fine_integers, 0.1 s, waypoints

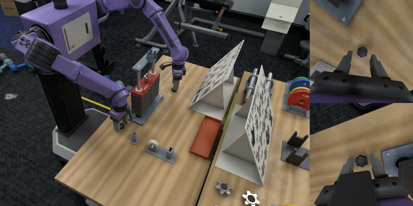R 481 -194 758, 0 0 -100, 12 99 0, 50. L 606 192 793, 0 0 -100, -46 89 0, 50. Base. Camera 923 -804 1631, -29 66 -69, 90 44 5
48096,-19352,75754,-1862,-31345,22,5030,60578,19194,79279,7420,-30522,30,4996,0,0,0

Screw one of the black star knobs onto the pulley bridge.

48110,-19371,75891,-1863,-31346,16,5030,60399,19409,77800,7428,-30521,39,4996,-2,-1,-4
